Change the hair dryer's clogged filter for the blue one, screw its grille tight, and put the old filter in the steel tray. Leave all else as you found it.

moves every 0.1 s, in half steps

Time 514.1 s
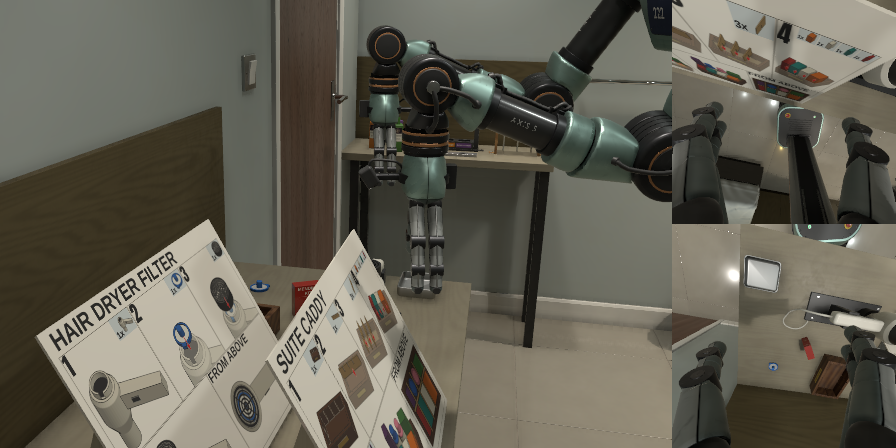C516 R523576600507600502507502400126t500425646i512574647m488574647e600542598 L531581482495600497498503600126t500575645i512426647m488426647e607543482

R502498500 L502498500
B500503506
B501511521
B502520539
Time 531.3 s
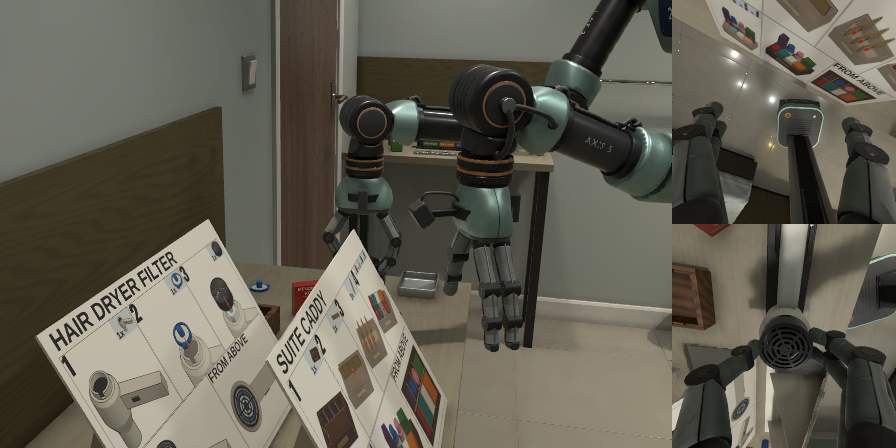C516 R511601531499600507600501497049t500468645i512534646m488533646e591542552 L543581443496600496478503598126t500575645i512426647m488426647e617543458

R503500503
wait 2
Rt500512497i500490498m500490498
Rt500501500i500499500m500499500
R504498501t500499500i500501500m500501500
R502498500500502500500t500498500i500503500m500503500
R502500500500506500500t500497500i500504500m500504500
R502500500500516500500t500492500i500508500m500508500
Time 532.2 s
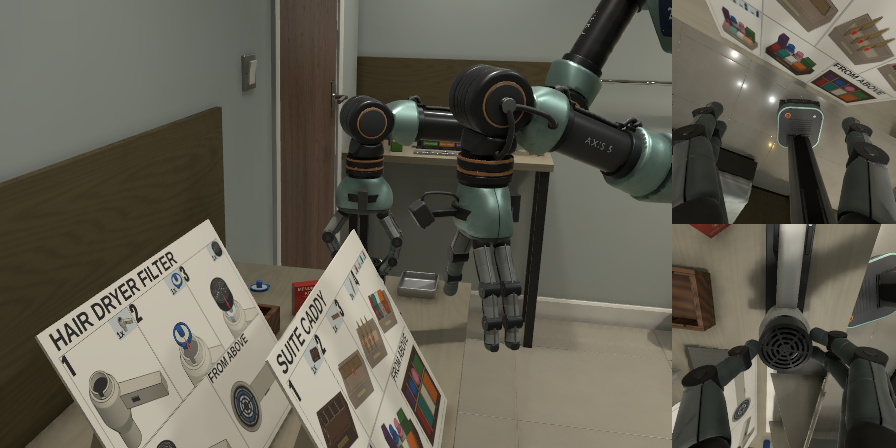C516 R511601531499600507600501495055t500464645i512536646m488536646e591542552 L543581443496600496478503598126t500575645i512426647m488426647e617543458

R504498501500550500500t500490500m500508500
R504496501500586500500t500493500m500506500
R502496500500600500500i500502500
R502498500500604500500m500501500
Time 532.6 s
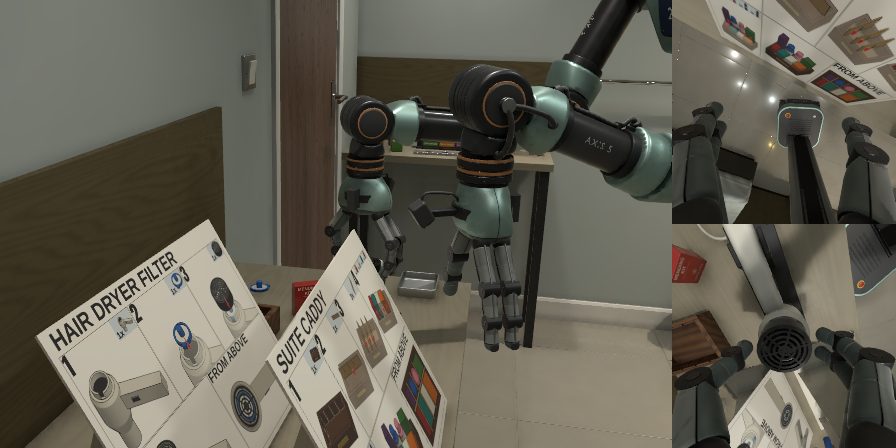C516 R511601533503600507583501444070t500456645i512543646m488543647e591542553 L543581444496600496478503598126t500575645i512426647m488426647e617543458

R502498500500606500500
R502498500500606500500
R502498500502608500500
R504498501502604500500
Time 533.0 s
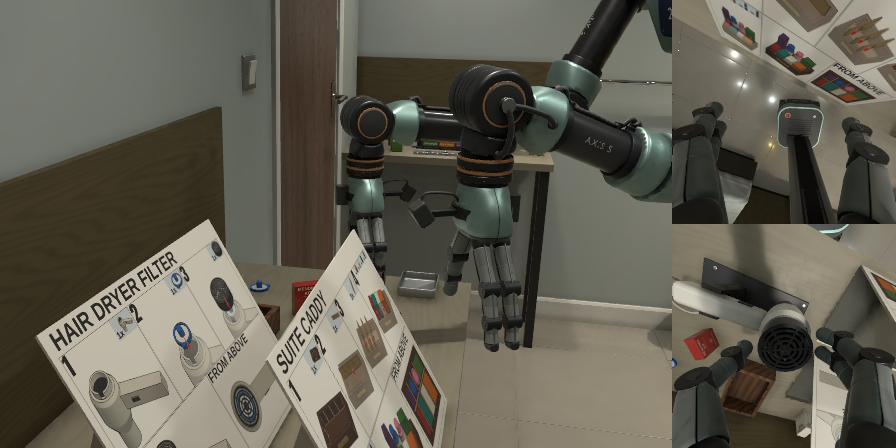C516 R512601535507600503517501401070t500456645i512543646m488543647e591542553 L543581444496600496478503598126t500575645i512426647m488426647e617543458

R504496499500604500500
R504498499500606500500
R504498501500606500500
R504498501500606502500
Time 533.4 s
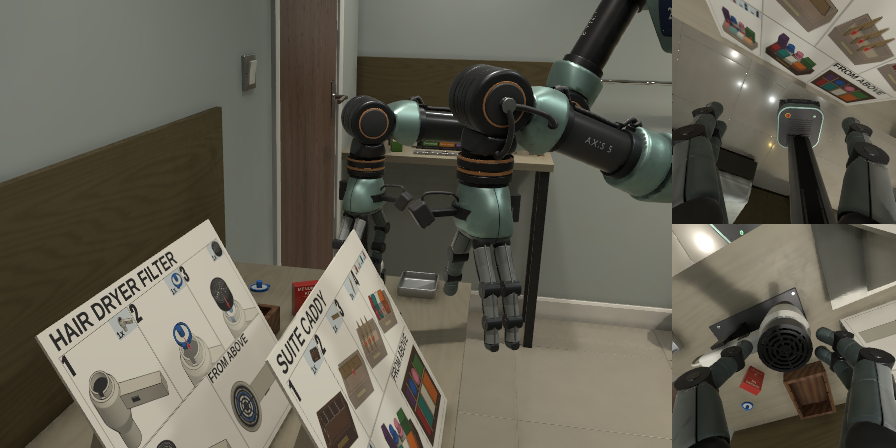C516 R514601536507600497442502419070t500456645i512543646m488543647e592543553 L543581443496600496478503598126t500575645i512426647m488426647e617543458

R502498500500606502500
R502498498500604500500
R502496498500608500500
R502498498500608500500
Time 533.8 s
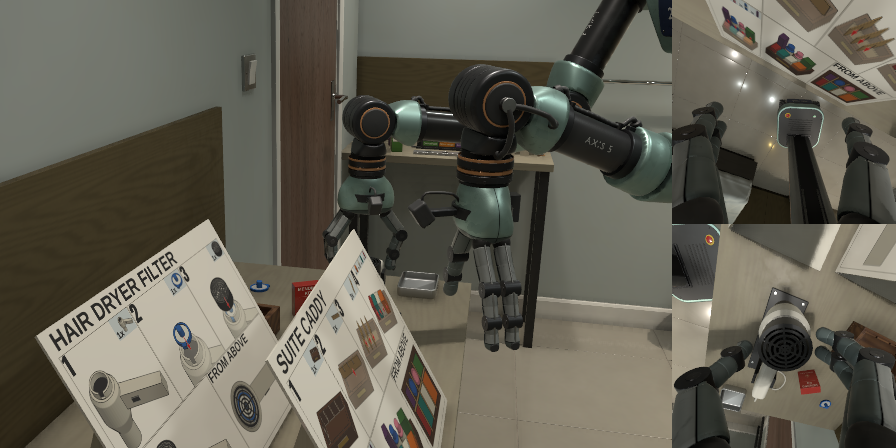C516 R517601535502600493401501485070t500456645i512543646m488543647e592543552 L543581444496600496478503598126t500575645i512426647m488426647e617543458

R502498500500606500500
R502498500500606500500
R502498500500604500500
R500498498500606500500
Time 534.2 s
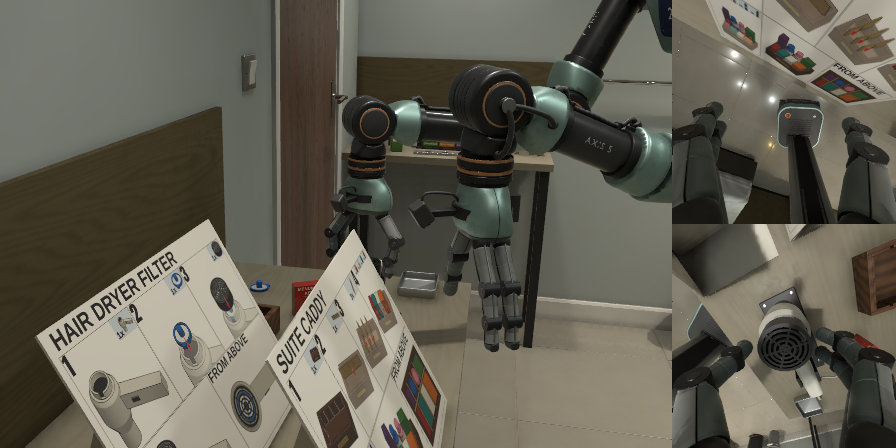C516 R517601532497600493420502560070t500456645i512543646m488543647e592543552 L543581444496600496478503598126t500575645i512426647m488426647e617543458

R500498498500606500500
R502498500500596500500
R502498500500562502500
R502498500500522502500
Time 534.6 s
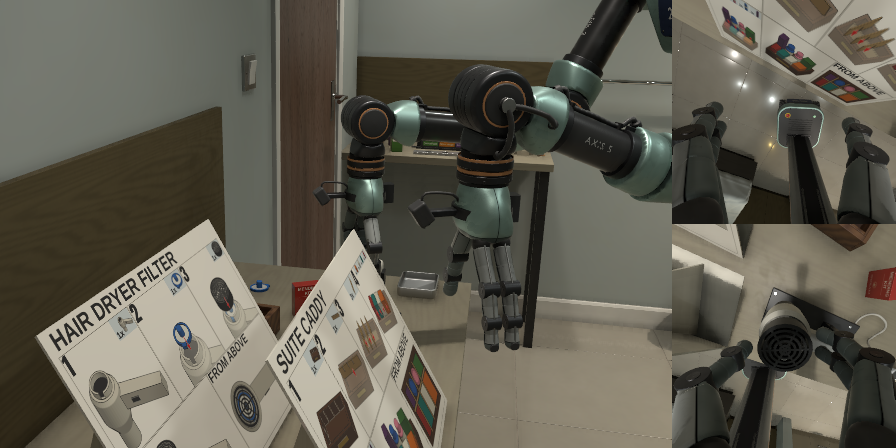C516 R516601530493600497474502597070t500456645i512543646m488543647e592543552 L543581443496600496478503598126t500575645i512426647m488426647e617543458

R502498500500504500500
hold
Rt500504500i500496500m500496500
Rt500505500i500495500m500495500
